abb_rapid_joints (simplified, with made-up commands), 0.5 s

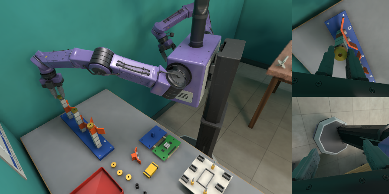R joints 151 59 36 136 -10 -108 10, 255 -222 192, -49 -1 -87, -86 16 48, 94. L joints 121 25 17 44 0 -95 149, 643 415 195, 0 0 -100, -79 -61 0, 27. Torso joints 715. Base. Camera -142 796 758, 40 -65 -64, -87 -49 -6
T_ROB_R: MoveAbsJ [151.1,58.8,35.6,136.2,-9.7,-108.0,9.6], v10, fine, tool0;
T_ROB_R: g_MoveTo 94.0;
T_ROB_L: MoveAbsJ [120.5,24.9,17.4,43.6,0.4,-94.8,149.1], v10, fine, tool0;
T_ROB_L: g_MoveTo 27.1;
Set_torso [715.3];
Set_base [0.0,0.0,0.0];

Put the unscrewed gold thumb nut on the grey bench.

T_ROB_R: MoveAbsJ [151.1,58.9,35.5,136.3,-9.8,-108.0,9.6], v10, fine, tool0;
T_ROB_L: MoveAbsJ [125.5,26.3,22.4,52.1,-6.0,-94.1,136.2], v80, fine, tool0;
T_ROB_L: g_MoveTo 0.1;
